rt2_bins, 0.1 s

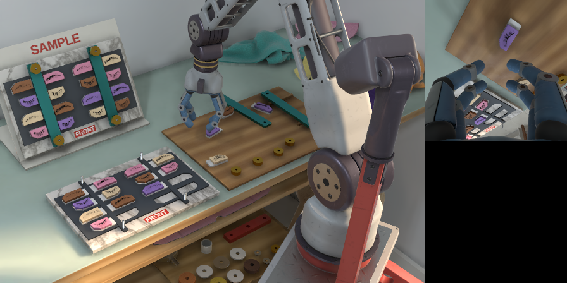R 730 -222 78, -1 7 -100, -96 -27 -1, 32, tips 18 -24 147, 18 24 147, -18 24 147, -18 -24 146. Base. Camera 94 1056 1051, 34 -73 -59, -89 -46 5

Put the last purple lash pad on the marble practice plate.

0 127 120 126 128 129 98 190 128 128 128 128 128 128 128 128 128 128 128 128 128 128 128
